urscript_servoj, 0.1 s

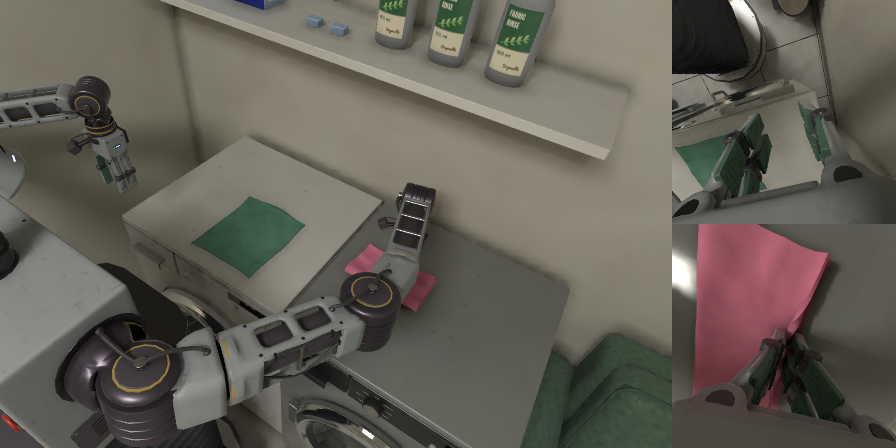R joints 83 33 -91 48 -91 82 -73, 742 -347 877, -1 0 -100, 100 -3 -1, 9. L joints 91 85 -81 130 -83 97 -135, 410 344 1039, 0 0 -100, 0 100 0, 48. Torso joints 336. Camera -50 -569 1788, 62 35 -70, 55 -83 7
servoj([1.4416, 0.5780, -1.5968, 0.8450, -1.5863, 1.4302, -1.2688]) # right
rq_move(235) # right
servoj([1.5907, 1.4779, -1.4174, 2.2640, -1.4562, 1.6986, -2.3505]) # left
rq_move(146) # left
set_torso([0.336])

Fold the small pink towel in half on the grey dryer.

servoj([1.4406, 0.5307, -1.5939, 0.7595, -1.5826, 1.4330, -1.3074]) # right
rq_move(155) # right
